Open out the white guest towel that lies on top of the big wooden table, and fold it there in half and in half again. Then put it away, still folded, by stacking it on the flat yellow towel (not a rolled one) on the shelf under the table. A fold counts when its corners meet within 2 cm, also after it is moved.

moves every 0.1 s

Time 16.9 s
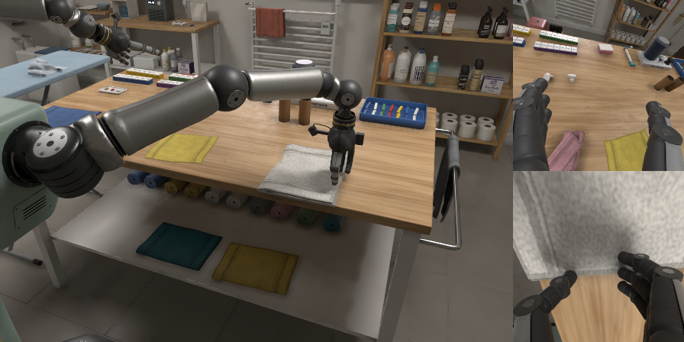C531 R557646495499600500536501593054t500462645i523534647m500534647r477534647e482569456 L399588597549555568586480454126t500576645i523426647m500426647r477426647e293533523

Rt500502500i500498500m500498500r500498500e500504502
Rt500506499i500496499m500496499r500496499
Rt500502500i500499500m500499500r500500499
R498501499i500501500m500501500r500501500
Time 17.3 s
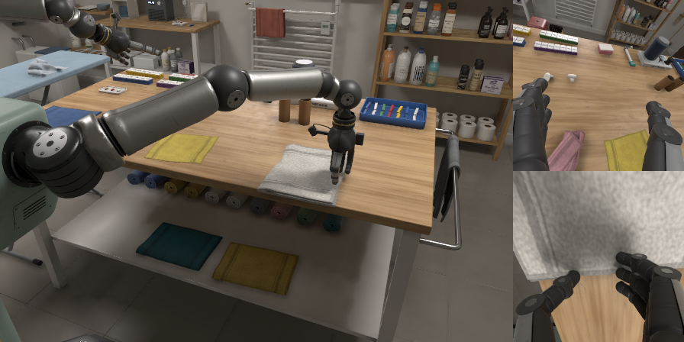C531 R557646495500600500537500593048t500466644i523532646m500531646r477531646e482569456 L399588597549555568586480454126t500576645i523426647m500426647r477426647e293533523

R497503500
R497504499
R497503499e500499499
R498503499e500498499
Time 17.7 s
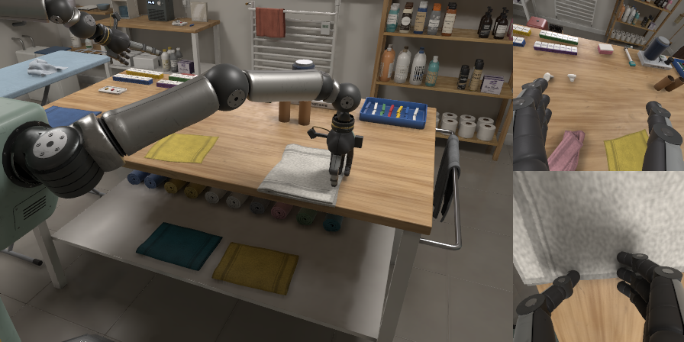C531 R556649495500600500537500593049t500465645i523533646m500533646r477533646e482569455 L399588597549555568586480454126t500576645i523426647m500426647r477426647e293533523

R498502499
R498503499
R498504499
R498498499
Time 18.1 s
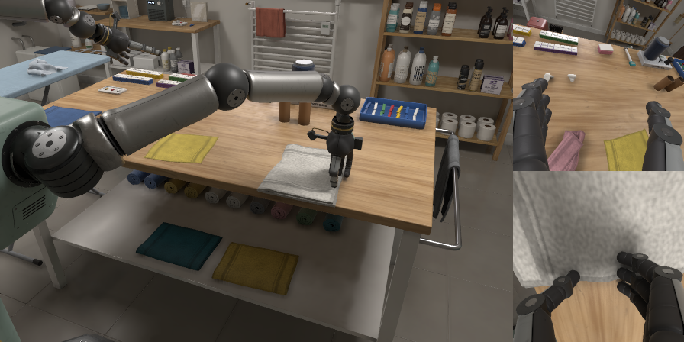C531 R556650495500600500537500593049t500465645i523533646m500533646r477533646e482568455 L399588597549555568586480454126t500576645i523426647m500426647r477426647e293533523

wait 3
R498499499
hold
Ri500499500r500499500
Rt500504500i500496500m500496500r500496500
R498500499i500495500m500495500r500495500
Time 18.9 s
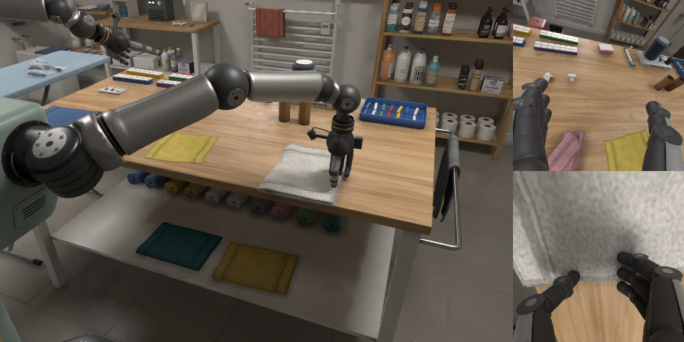C531 R556649495500600500537500593049t500466645i523532646m500532646r477532646e482568455 L399588597549555568586480454126t500576645i523426647m500426647r477426647e293533523

Rt500505500r500495500
Rt500505500i500495500m500495500r500495500
Ri500495500m500495500r500495500
R499501499t500505500
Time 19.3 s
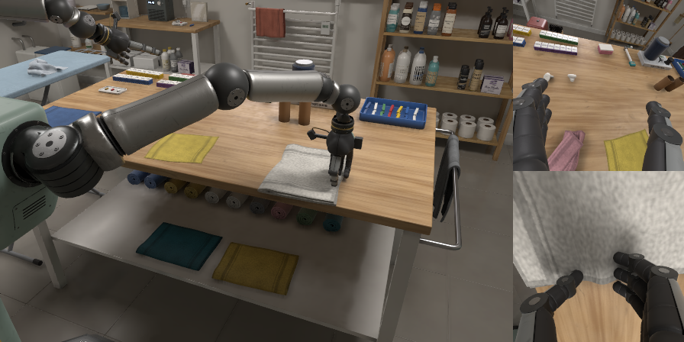C531 R556649495500600500537500593039t500470645i523528646m500528647r477526646e482568455 L399588597549555568586480454126t500576645i523426647m500426647r477426647e293533523

Rt500502500i500499500m500499500r500501500
R498500498t500508498i500496499m500496499r500497499
Rt500516495i500492498m500491498r500492498
Rt500520493i500489497m500489497r500489497
